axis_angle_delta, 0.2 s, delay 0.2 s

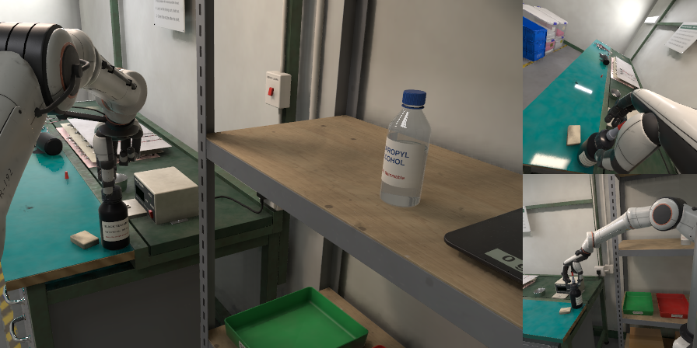R -230 796 177, -10 1 -100, -51 86 6, 62, tips 21 25 177, 33 108 178, 9 108 178, -14 57 94, -31 56 85. Camera 368 -183 625, -20 91 -36, 97 23 3

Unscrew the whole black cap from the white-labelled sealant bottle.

position: 0.5 0.4 -0.2; rotation: -0.53 0.61 -0.59 0.1; gripper: 3.9; thumb: 0.0 1.4 0.0; index: 0.0 -1.3 0.0; middle: 0.0 -1.3 0.0; ring: 0.0 0.0 0.0; little: 0.0 0.0 0.0
